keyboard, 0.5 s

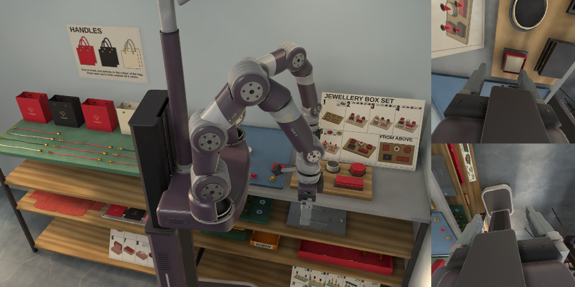R 220 871 893, 0 100 0, -15 0 -99, 94. L 342 1046 1420, 1 100 0, -31 0 -95, 70. Base. Camera 1122, -3 57 82, 100 6 0

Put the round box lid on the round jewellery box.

L> a96 w42
